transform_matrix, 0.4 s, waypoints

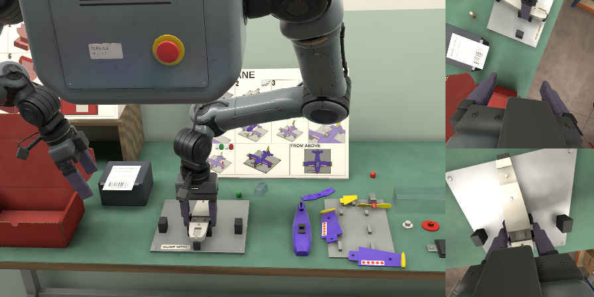R 254 -18 839, 0 0 -100, 0 -100 0, 55. L 207 224 983, 6 -34 -94, -99 -17 0, 94. Base. Camera -936 -234 1737, 86 11 -50, 9 -99 -5
right matrix: 1.000 -0.001 0.003 0.254 0.000 -1.000 -0.004 -0.018 0.003 0.004 -1.000 0.839; gripper: 0.055
left matrix: 0.159 -0.985 0.059 0.207 -0.926 -0.170 -0.337 0.224 0.342 -0.001 -0.940 0.983; gripper: 0.094
base: 0.000 0.000 0.000

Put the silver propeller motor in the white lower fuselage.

right matrix: 1.000 -0.001 0.003 0.259 -0.001 -1.000 -0.001 -0.036 0.003 0.001 -1.000 0.876; gripper: 0.031
